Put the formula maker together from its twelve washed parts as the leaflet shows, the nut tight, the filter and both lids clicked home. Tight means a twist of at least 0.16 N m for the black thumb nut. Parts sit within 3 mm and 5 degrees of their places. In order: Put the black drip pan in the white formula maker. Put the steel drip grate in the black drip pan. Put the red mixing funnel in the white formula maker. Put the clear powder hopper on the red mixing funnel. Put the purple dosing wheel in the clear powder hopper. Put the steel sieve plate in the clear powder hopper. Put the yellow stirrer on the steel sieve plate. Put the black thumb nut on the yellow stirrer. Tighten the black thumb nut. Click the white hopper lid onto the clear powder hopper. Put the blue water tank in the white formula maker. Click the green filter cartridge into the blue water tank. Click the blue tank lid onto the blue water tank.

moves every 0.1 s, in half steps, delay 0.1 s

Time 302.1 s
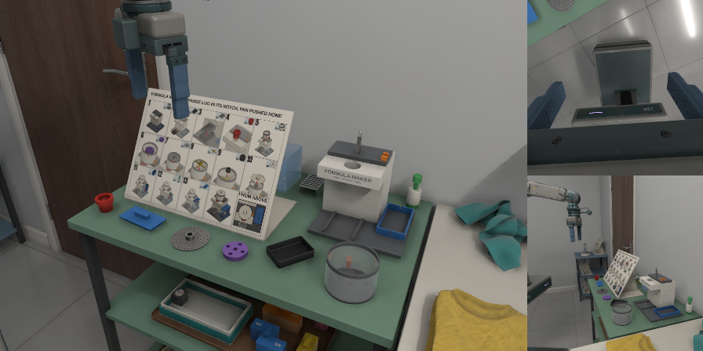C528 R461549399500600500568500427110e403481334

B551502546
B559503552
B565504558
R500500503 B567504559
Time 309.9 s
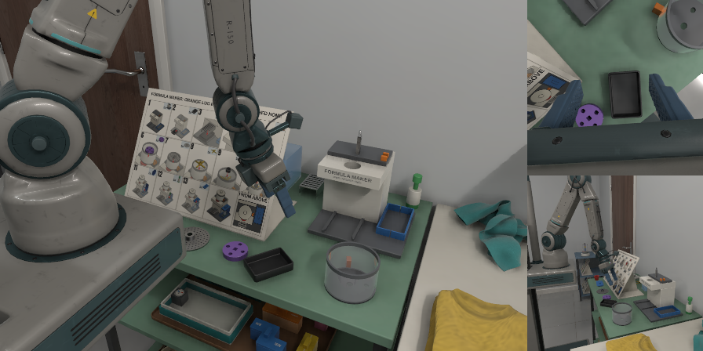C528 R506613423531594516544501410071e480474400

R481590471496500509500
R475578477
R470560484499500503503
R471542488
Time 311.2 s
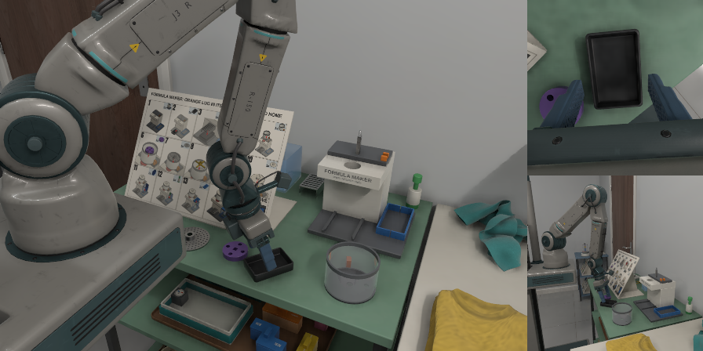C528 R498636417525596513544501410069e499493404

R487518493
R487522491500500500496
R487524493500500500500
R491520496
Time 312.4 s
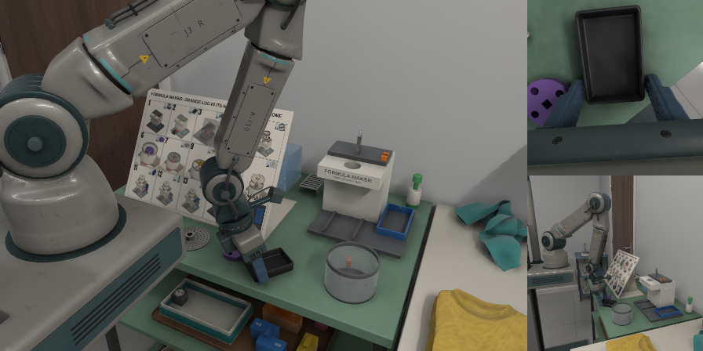C528 R494643415525596512544500410062e504502405

R500498500500500500494
hold
R500500500500500500494
hold
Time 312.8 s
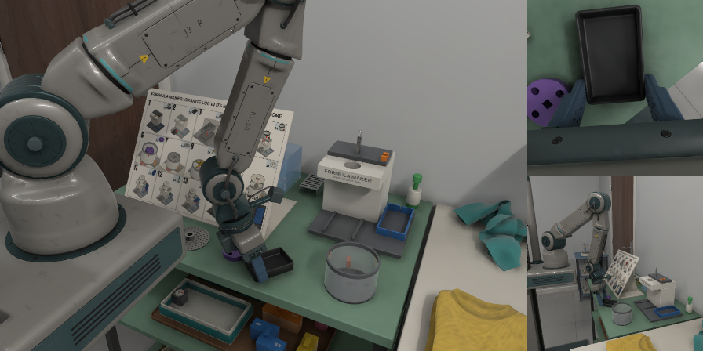C528 R494643415525596512544500410059e504502405

hold
hold
R507486505
R514472511499496498500
R529460517499492498500
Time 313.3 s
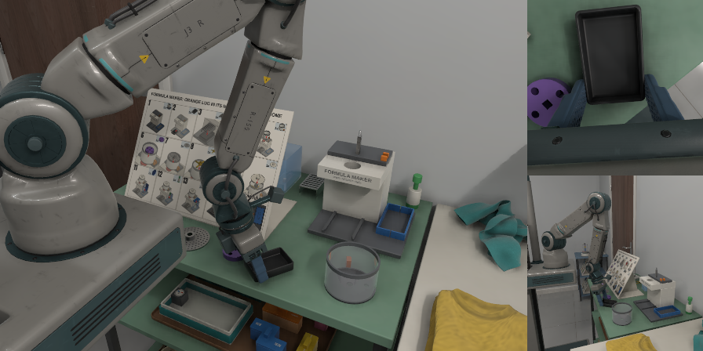C528 R495642415525596512544500410059e504501405

R542456521500486500500
R558464527500480500500
R565478528500474500500
R566490529500468500500
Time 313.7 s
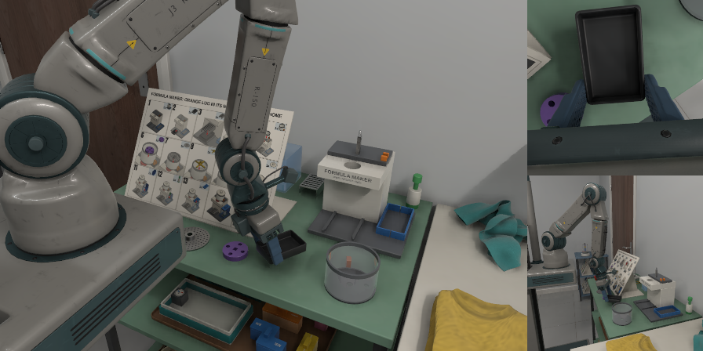C528 R503634419524596514552500415059e497490404

R565494528500466500500
R564496526500466500500
R566498525500466500500
R568502524500468500500
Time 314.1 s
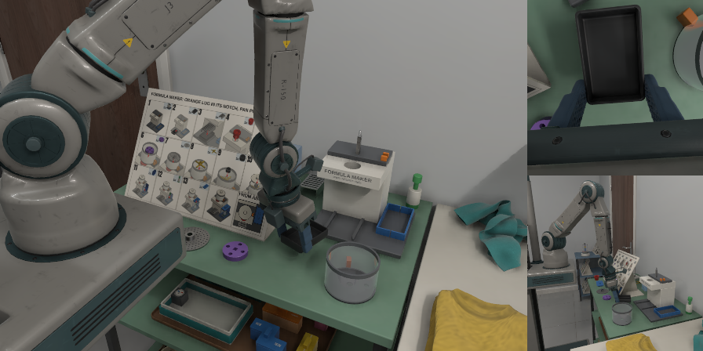C528 R516632425520596519570500429059e497489400

R569508521500468500500
R560512517502472499500
R549514513502478499500
R536514509502484499500
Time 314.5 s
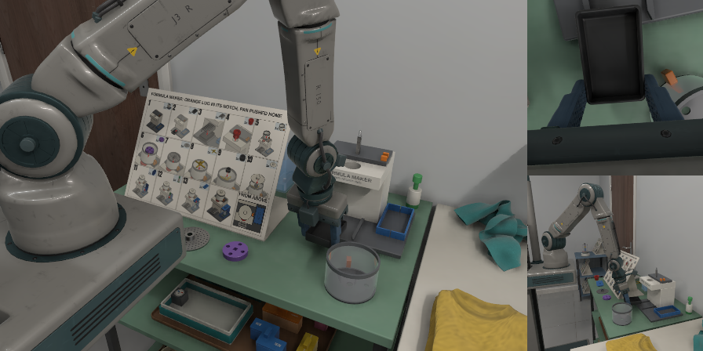C528 R530634429515596523585500447059e503494394

R524512508500490500500
R513508503500496500500
hold
hold
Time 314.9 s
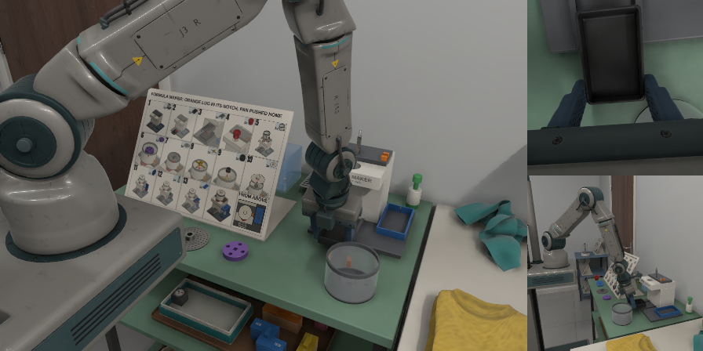C528 R536636431513596525589500454059e506498391

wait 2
R500500500500498500500
R498502501
R499504503498498501500
R498506505
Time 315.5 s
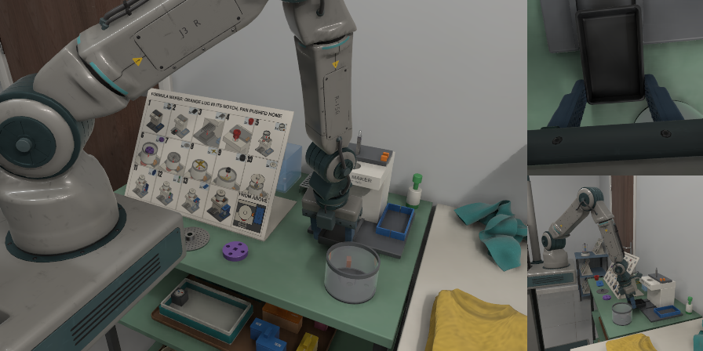C528 R536636431513596525589500454059e506499391

R499504507
R502504504
R504504503
R500500500
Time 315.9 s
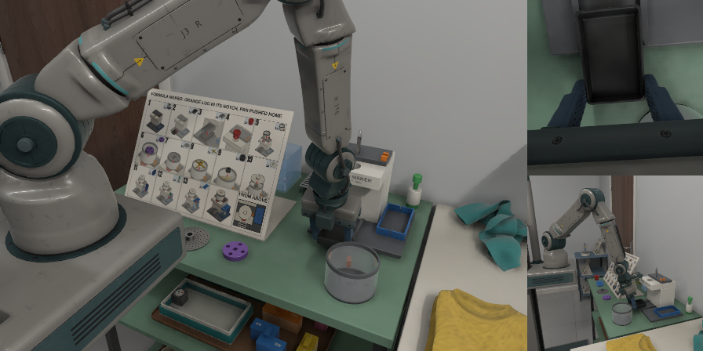C528 R536637432512596524589500455059e507500392

R499500498
hold
hold
hold
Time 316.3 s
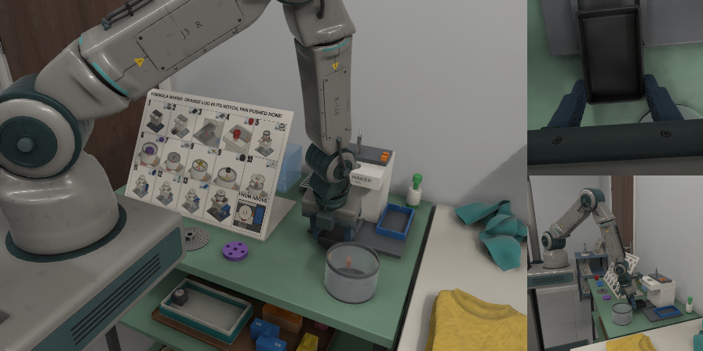C528 R536638432512596524589500455059e506500393

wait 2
R500500500502500499500
R502500499502502499500
hold
R500502500
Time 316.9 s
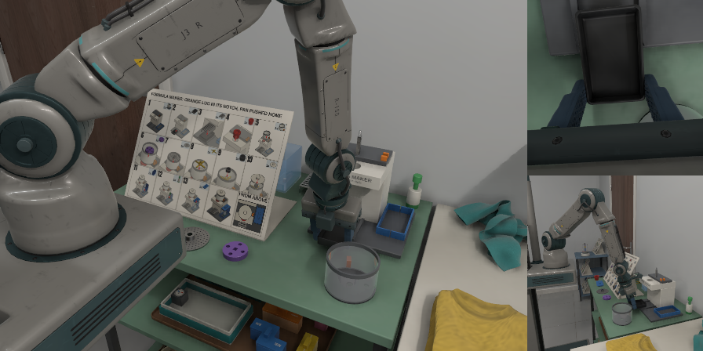C528 R536638432513596525589500454059e507500392

hold
R501504502
R501504502
hold
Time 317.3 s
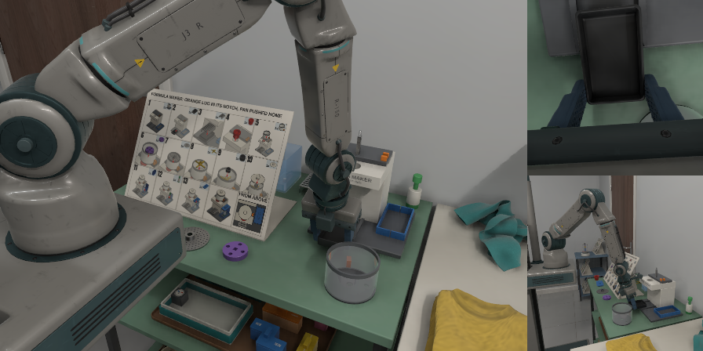C528 R536638432513596525589500454059e507500393

R500502500
R500502500
R501504502
hold
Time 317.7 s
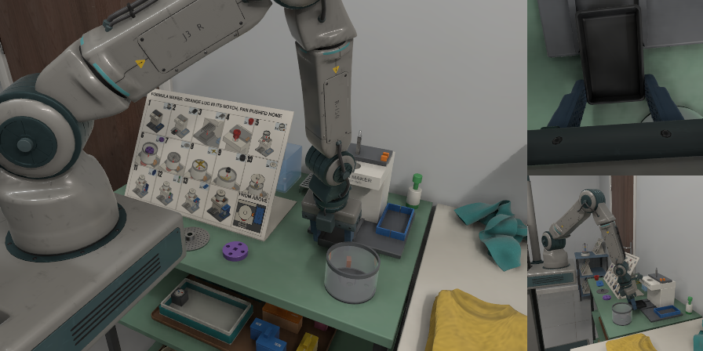C528 R536639432513596525589500454059e507501393

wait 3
R499498503
R501498506
R502498508
R504500507
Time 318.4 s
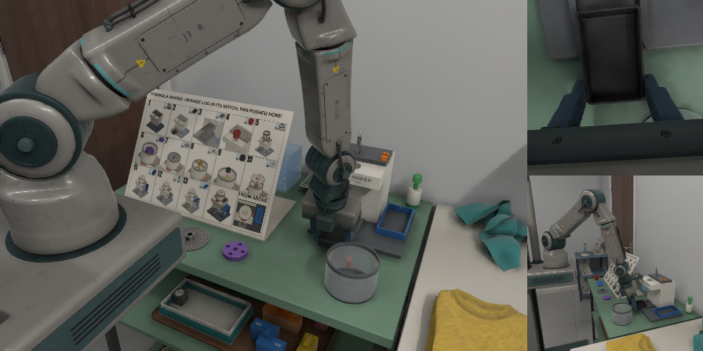C528 R536639433513596525589500454059e507501394

R504500507
R504498509
R505498511
R505498511
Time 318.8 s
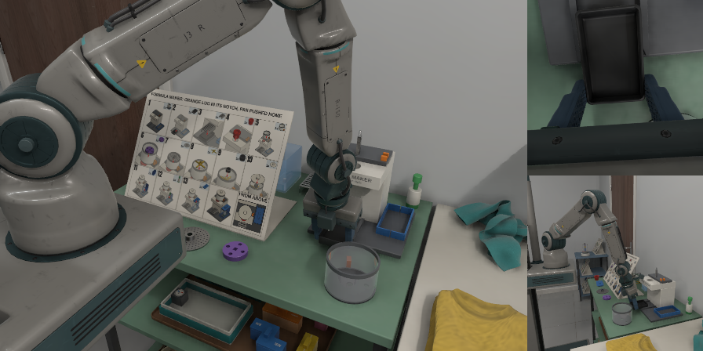C528 R537639434513596525589500454059e507501395

R504500509
R506500508
R504500509
R505500511
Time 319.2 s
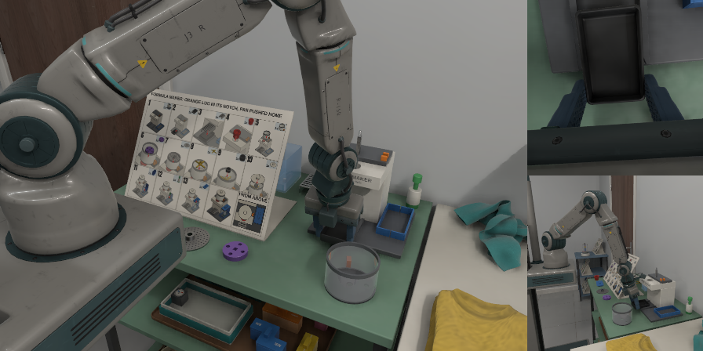C528 R538639436513596525589500454059e507502396

R505500511
R505500511
R504498509
R505498511
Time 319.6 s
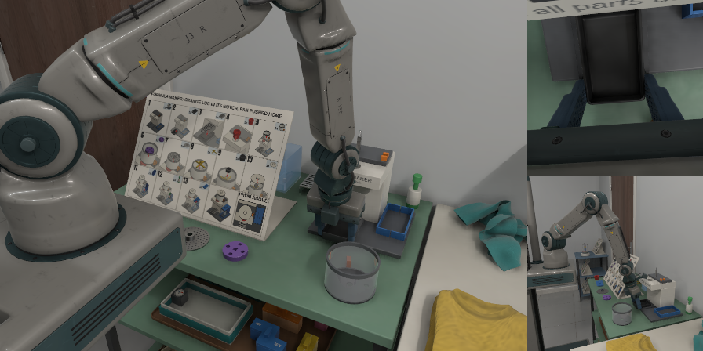C528 R539639438513596525589500454059e507502397

R505500511
R505500511
R504500509
R504500509
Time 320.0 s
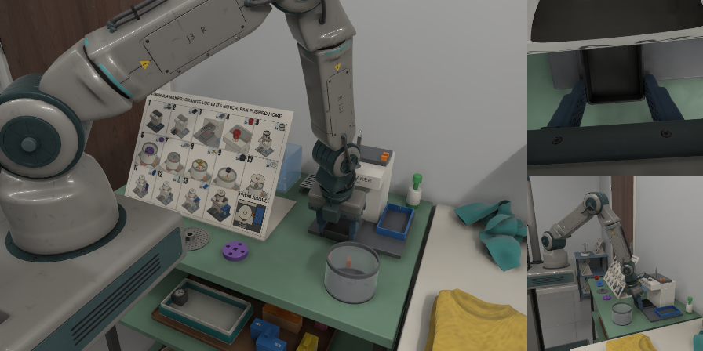C528 R540639440513596525589500454059e507503398

R504500507
R500500500
hold
hold
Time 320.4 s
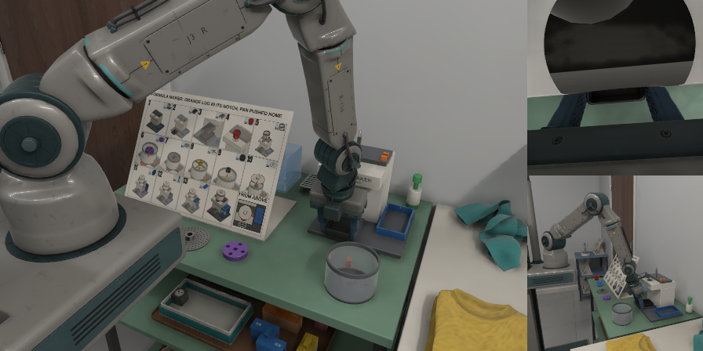C528 R541639441513596525589500454059e507503399

hold
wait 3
R501498502
hold
hold
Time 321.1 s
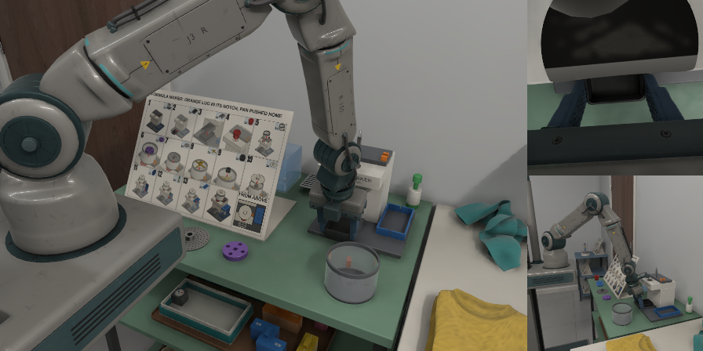C528 R541639441513596525589500454059e507503399

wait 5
R501500502
hold
R501500502
R501500502
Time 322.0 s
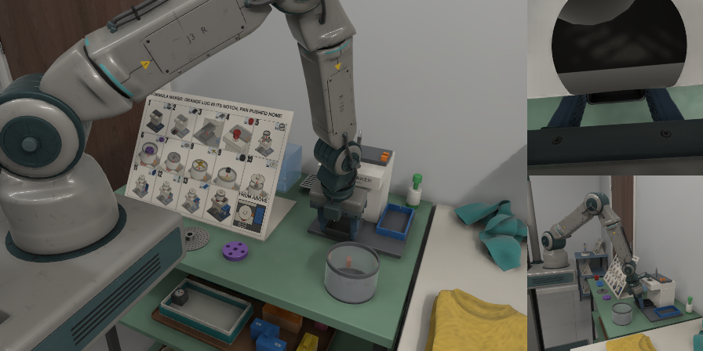C528 R541639442513596525589500454059e507503399

hold
R502500504
R502500504
hold
R499500498
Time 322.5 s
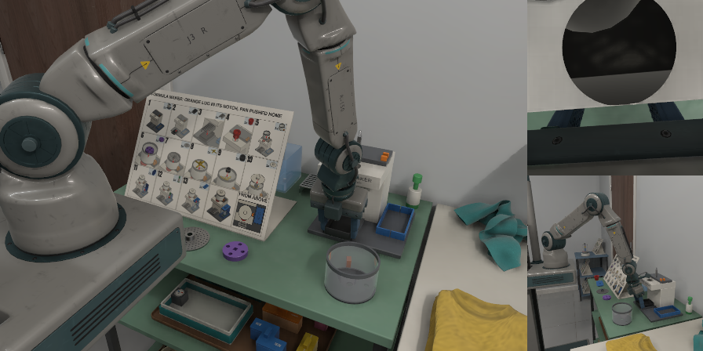C528 R541639442513596525589500454059e507503400

hold
hold
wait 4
R499500503
R500500504
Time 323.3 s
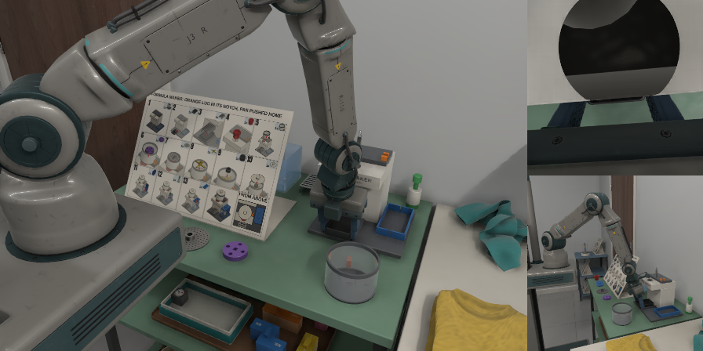C528 R541639442513596525589500454059e507503399

R501500506
hold
R502500504
hold
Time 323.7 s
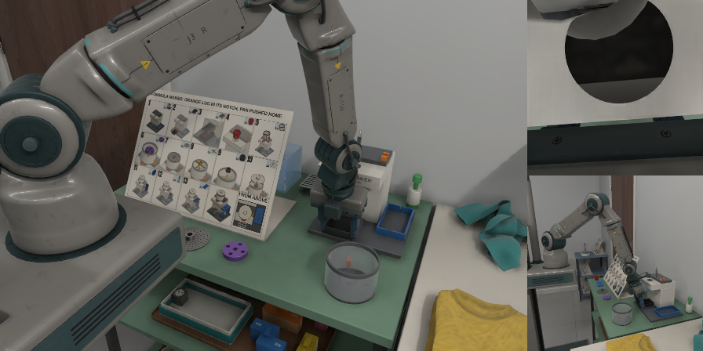C528 R541638443513596525589500454059e507503400

hold
R501502502
hold
R502500504
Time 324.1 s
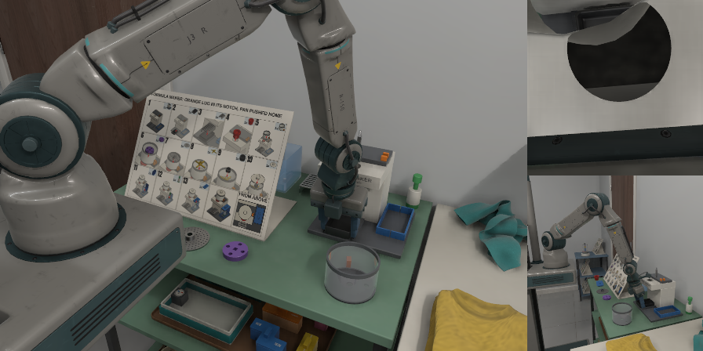C528 R541638443513596525589500454059e507503400

hold
hold
R502500499
R503500501
R502500504
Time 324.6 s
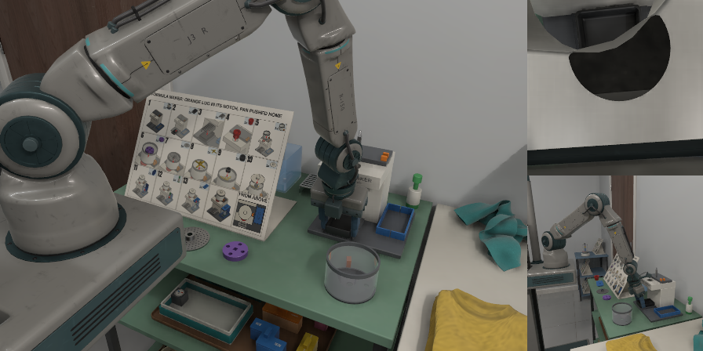C528 R542638444513596525589500454059e507504400

R502500504
hold
hold
R500502500
R500502500500500500514
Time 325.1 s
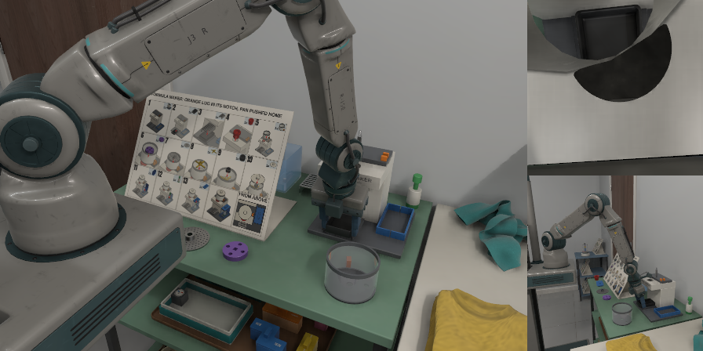C528 R542638444513596525589500454059e507504401

R500502500500500500511
hold
hold
hold
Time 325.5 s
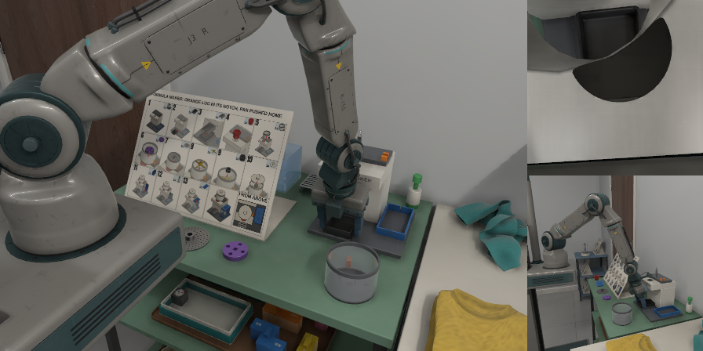C528 R542638444513596525589500454070e507504400

hold
R493492486
R485480470
R478452460498500501500
R473428460496500502500
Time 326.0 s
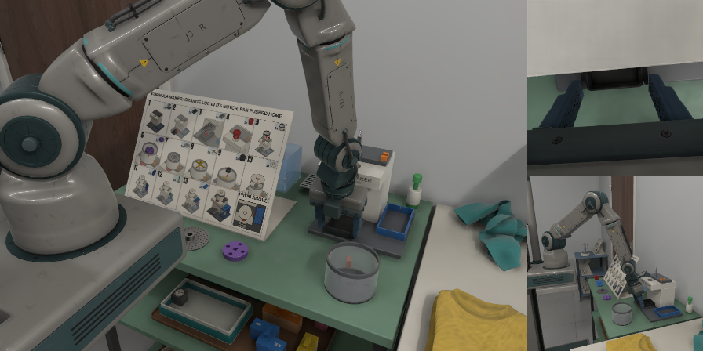C528 R540636440513596525589500454070e506502398

R473414469493500504500
R474410479489500505500
R475406490487500506500
R474402497487500506503
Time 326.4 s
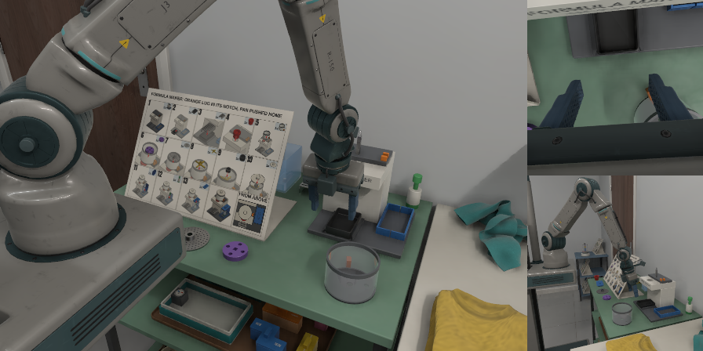C528 R535618434510598519589500454070e497487394

R479402506490500507500
R490402516492500506495
R497404526491500504500
R499406534491500504500
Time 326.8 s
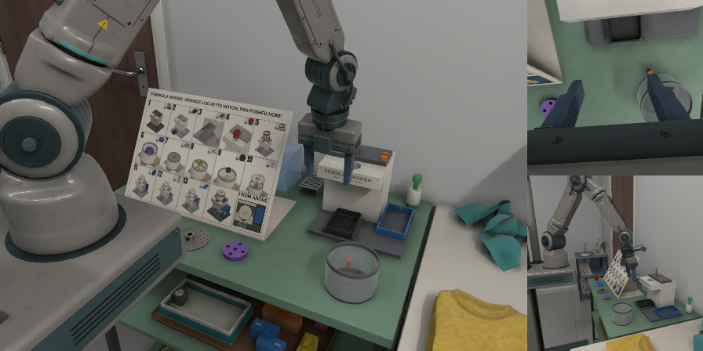C528 R531598436506599513589500454068e484474394

R498410541493500504500
R499418547493500504500
R499430561493500504500
R500444576492500506503
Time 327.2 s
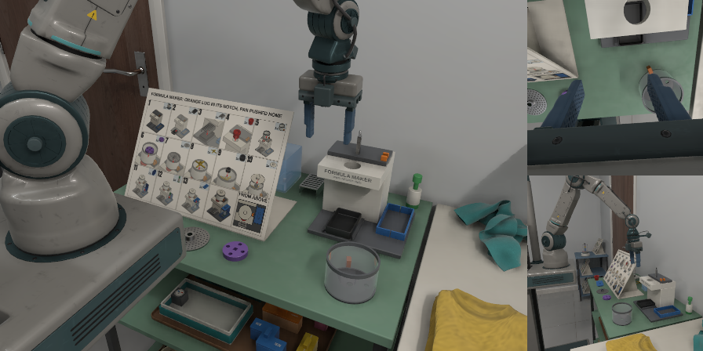C528 R531579446504600506589500454068e474469397

R501462587494500505500
R502478593495500503495
R501486596495498503500
R500490598
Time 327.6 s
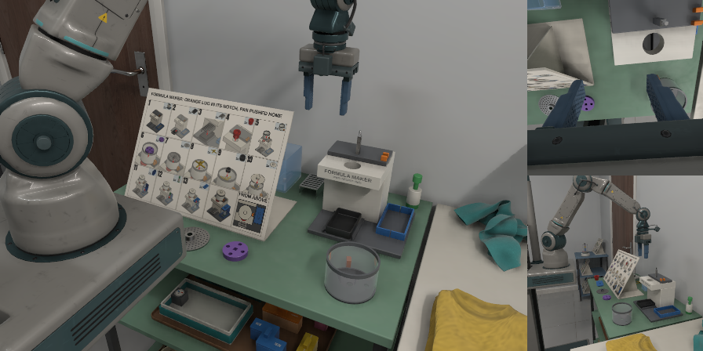C528 R531573463501600502589500454066e476472404

R503494599498500501500
R504500597498500501500
R505514594
R506534589
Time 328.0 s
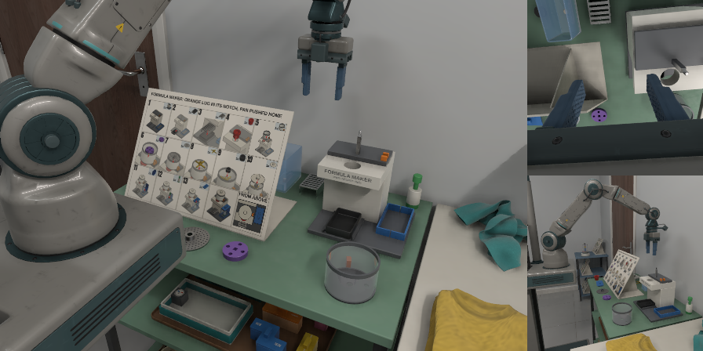C528 R532572483500600500589500454066e480481417

R507556577
R507570563
R505582547
R504590530
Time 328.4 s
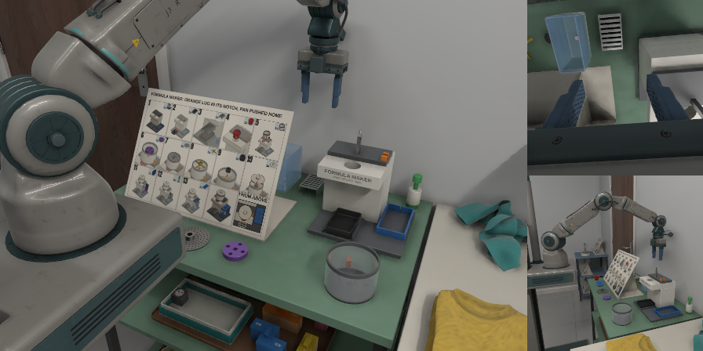C528 R533584498500600500589500454066e484494430

R501596515
R501594506
R499584503
R498570501e513536509
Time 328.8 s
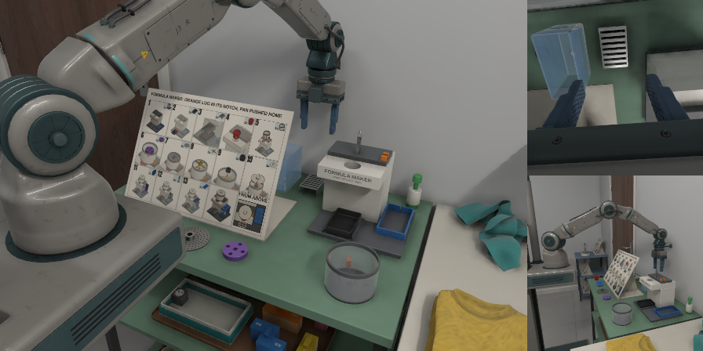C528 R534603501500600500589500454066e487505436

R498552501
R500536500
R500518500
R500506500
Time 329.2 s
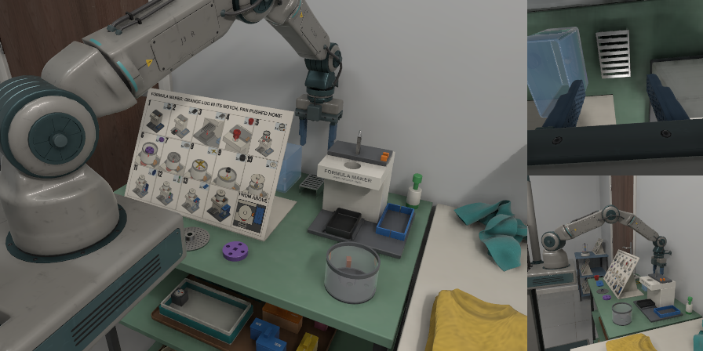C528 R533613501500600500589500454066e489512437

hold
hold
R500512500
R500526500500502500503
R502544499
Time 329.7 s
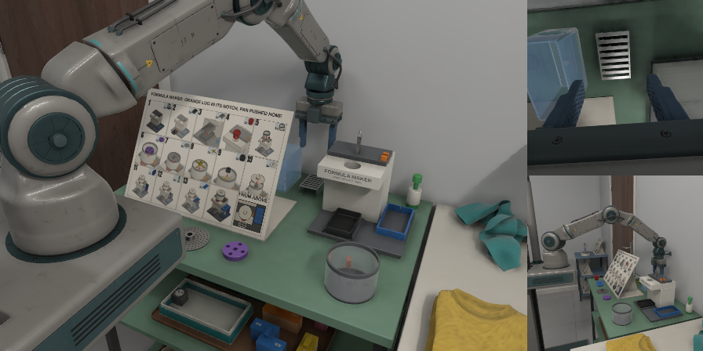C528 R533615501500600500589500454066e490512438

R504552500499502498496
R503558501
R501560502500500500496
R498560501
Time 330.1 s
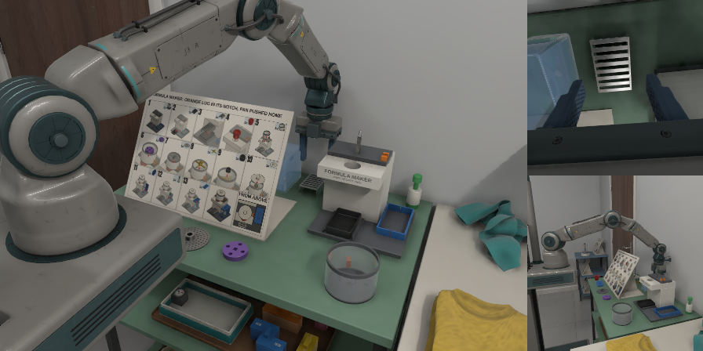C528 R534627501500600500588500453063e491521441

R500558500
R500552500
R500544500
R500532500
